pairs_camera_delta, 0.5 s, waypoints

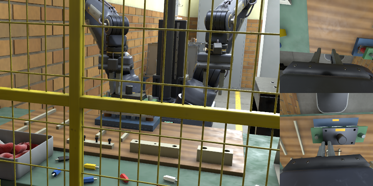R -88 -10 1237, -4 98 20, 98 8 -19, 9. L 237 -8 1148, -4 98 20, -97 -9 25, 37. Base. Camera 376, 4 -98 -20

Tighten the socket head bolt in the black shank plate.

R: position x=+0 y=+1 z=+0 rotation rx=-2.4 ry=+57.3 rz=+11.7 grip=-9 | L: position x=+0 y=+0 z=+0 | base forward=+0 left=+0 turn_left=+0.0
